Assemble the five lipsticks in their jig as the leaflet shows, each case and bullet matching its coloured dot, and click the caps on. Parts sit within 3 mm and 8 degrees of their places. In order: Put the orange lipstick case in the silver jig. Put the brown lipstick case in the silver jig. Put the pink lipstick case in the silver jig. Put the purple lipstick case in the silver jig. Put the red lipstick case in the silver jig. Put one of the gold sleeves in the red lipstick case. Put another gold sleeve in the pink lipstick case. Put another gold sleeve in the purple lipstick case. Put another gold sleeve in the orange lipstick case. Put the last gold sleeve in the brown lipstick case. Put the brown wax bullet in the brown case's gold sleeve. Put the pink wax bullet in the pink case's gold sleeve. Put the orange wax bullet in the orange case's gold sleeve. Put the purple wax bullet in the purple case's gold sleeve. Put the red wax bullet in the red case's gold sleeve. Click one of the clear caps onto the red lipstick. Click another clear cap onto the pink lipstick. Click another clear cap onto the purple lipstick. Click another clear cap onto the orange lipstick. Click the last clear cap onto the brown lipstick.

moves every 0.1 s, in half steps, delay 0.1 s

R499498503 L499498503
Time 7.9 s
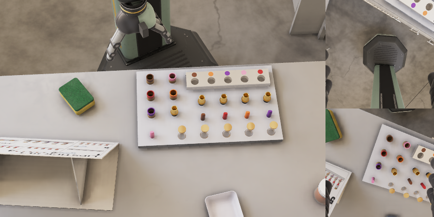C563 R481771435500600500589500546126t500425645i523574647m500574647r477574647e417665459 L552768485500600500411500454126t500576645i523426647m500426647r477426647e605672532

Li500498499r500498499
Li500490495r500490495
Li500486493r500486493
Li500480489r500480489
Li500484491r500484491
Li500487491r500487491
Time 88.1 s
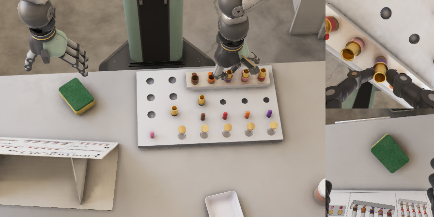C563 R427794434500600500600500503126t500425645i523574647m500574647r477574647e379688483 L543820443504600503421505439012t500516645i523416642m500486646r477416642e600717469

hold
Lt500498499m500503499
L499498503t500501500m500501500
Lm500499500
L499496503t500501500
L501490502t500501500m500499500
L500482500500502500500t500502500m500499500
L497470499500508500500t500505500i500499499m500495500r500499499
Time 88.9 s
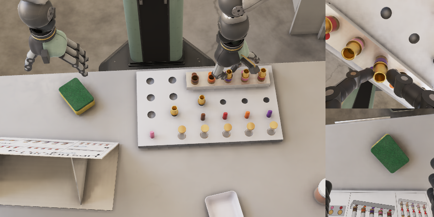C563 R427794434500600500600500503126t500425645i523574647m500574647r477574647e379688483 L543818443504600503420505440016t500518645i523416642m500484647r477416642e600716470

L490460495500514500500t500506500i500490494m500493500r500490494
L475460483500522500500i500486491m500494500r500486491
L462468470500528500500i500486491r500486491
L454482460500530500500i500491493r500490493
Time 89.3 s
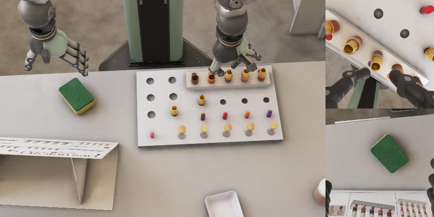C563 R427794434500600500600500502126t500425645i523574647m500574647r477574647e379688483 L539811440505600503413505450027t500523645i523406636m500478647r477406636e596712468

L449498456500532500500i500494495r500494495e442490464
L450516458498532501500r500497497e442498464
L455526462498532501500r500499499
L466534472498526501500r500496496
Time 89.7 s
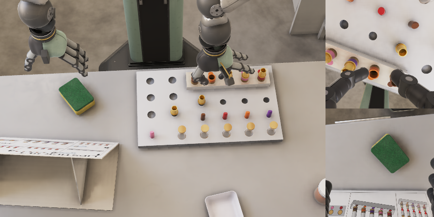C563 R427794434500600500600500502126t500425645i523574647m500574647r477574647e379688483 L530811432505600502405505470028t500524645i523399630m500478647r477400632e586710462

L477538479498520501500i500499499r500496496
L489534490498514501500
L494524499500508500500r500498498
L498512501
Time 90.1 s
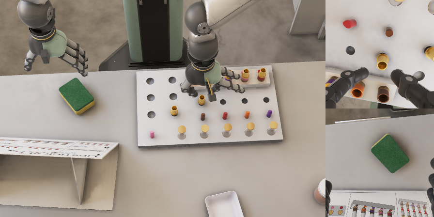C563 R427794434500600500600500503126t500425645i523574647m500574647r477574647e379688483 L524819427505600501401505486028t500524645i523398629m500478647r477401633e579715457

Lr500498498
L501498502498500501500
hold
L501500502t500498500m500502500r500495495
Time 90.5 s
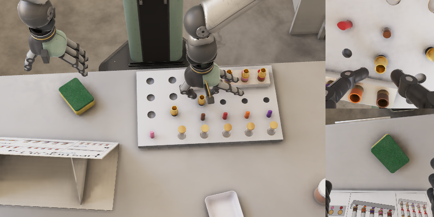C563 R427794434500600500600500503126t500425645i523574647m500574647r477574647e379688483 L523821426505600501401505487028t500524645i523398629m500478647r477403634e579715457

L501512502t500495500m500505500
L501522502500502500500
L499524503t500495500m500505500
L499520503t500495500m500505500
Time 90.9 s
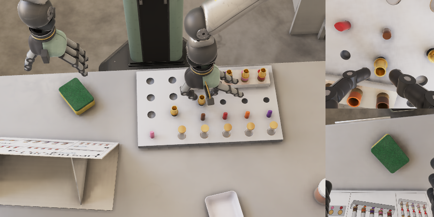C563 R427794434500600500600500502126t500425645i523574647m500574647r477574647e379688483 L523824426505600501401505488021t500520645i523398629m500482647r477402633e578718455

L499510503t500499500m500502500
Lt500496499i500503503m500507498r500497497
Lt500495498i500506505m500508497r500501500
L501496502r500502502
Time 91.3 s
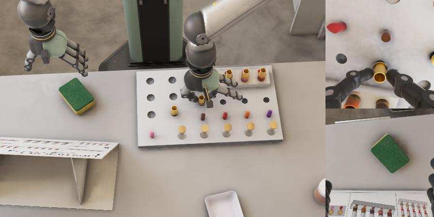C563 R427794434500600500600500503126t500425645i523574647m500574647r477574647e379688483 L523826426505600501401505488015t500518645i523398629m500485647r477402633e578719455

L501488502500498500500i500506505r500502502
L502476503500496500500i500506505r500501501
L505464508500486500500i500507505
L509454514500476500500t500496499r500501501
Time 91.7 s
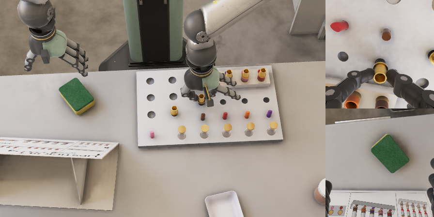C563 R427794434500600500600500503126t500425645i523574647m500574647r477574647e379688483 L523823427505600501401505485013t500517644i523405636m500486646r477406636e579716456

L512456523500470500500
L515466531500468500500i500504502r500501501
L518476536500468500500
L519482538500468500500i500504502e523488518
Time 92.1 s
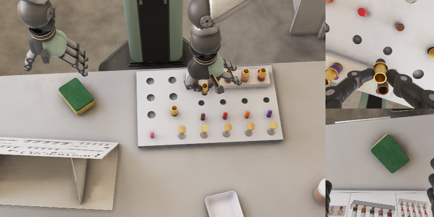C563 R427794434500600500600500503126t500425645i523574647m500574647r477574647e379688483 L526814431504600501407505463013t500517644i523412640m500486646r477407637e585713460

L519488542500468500500e525494517
L518494543502470499500
L513500536502478499500
L509506525500486500500
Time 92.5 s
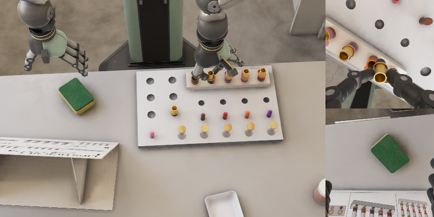C563 R427794434500600500600500502126t500425645i523574647m500574647r477574647e379688483 L530812440504600503418505443013t500517644i523414641m500486646r477408638e590713464

L504506514
L502504506
hold
hold
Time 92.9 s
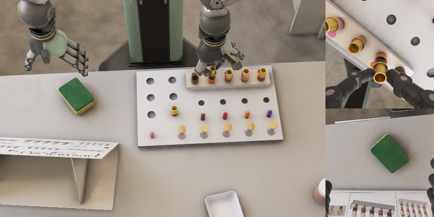C563 R427794434500600500600500502126t500425645i523574647m500574647r477574647e379688483 L531814442504600503421505439013t500517644i523414641m500486646r477408638e591714464

hold
L499500503
L499502503
L501504502
L501504502
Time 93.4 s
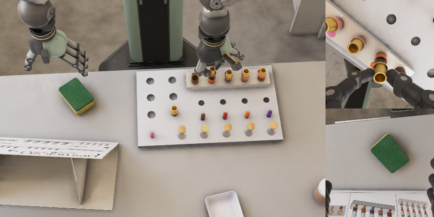C563 R427794434500600500600500503126t500425645i523574647m500574647r477574647e379688483 L531814442504600503420505440013t500517644i523414641m500486646r477408638e591714464

L501506502
L501506502
L502508503
L502510503
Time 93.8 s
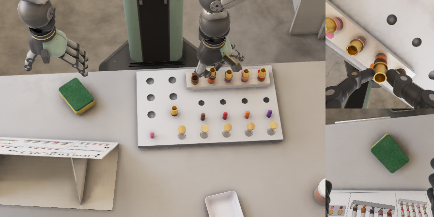C563 R427794434500600500600500503126t500425645i523574647m500574647r477574647e379688483 L531816442504600503420505440013t500517644i523414641m500486646r477408638e591715463

L501514502
L501514502
L500512504
L500508504
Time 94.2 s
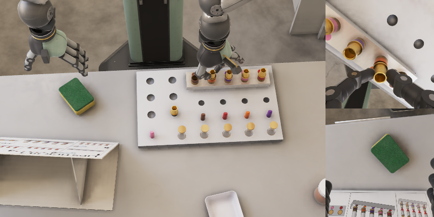C563 R427794434500600500600500503126t500425645i523574647m500574647r477574647e379688483 L531819442504600503420505440013t500517644i523414641m500486646r477408638e591717463

hold
L501500502
hold
hold
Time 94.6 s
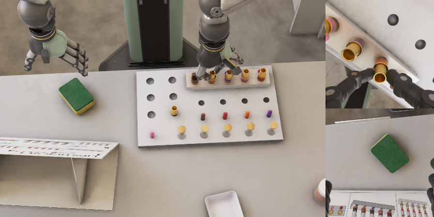C563 R427794434500600500600500502126t500425645i523574647m500574647r477574647e379688483 L531820442504600503420505440013t500516644i523415641m500486646r477408638e591717462

Lt500497499i500501501m500504499
L501498502t500499500i500501500m500501500
Lt500501500i500499500m500499500
L499496503i500499500
L499492503t500501500m500499500
L498482501t500502500i500501500
L496468500500502500500t500504500m500497500
